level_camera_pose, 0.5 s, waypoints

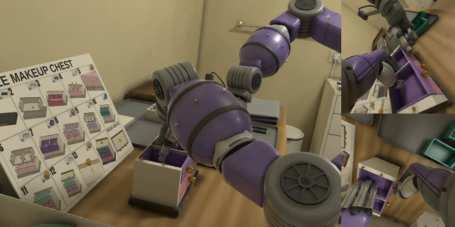R 104 339 729, -51 35 -79, 14 94 32, 1, tips 15 36 124, 16 59 125, 7 45 63, -11 43 56. L 18 334 708, -25 97 8, -29 0 -96, 30, tips 15 -24 124, 21 -69 125, 4 -69 125, -13 -70 122. Base. Camera 426, 3 32 95, 100 -9 0
R526585432449535421514594532001t500500500i500500500m500500500r500500500 L505584427475597508471500404030t500500500i500500500m500500500r500500500 B500500500

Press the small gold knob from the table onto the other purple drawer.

R526585433449535421514594532000t502513496i502487496
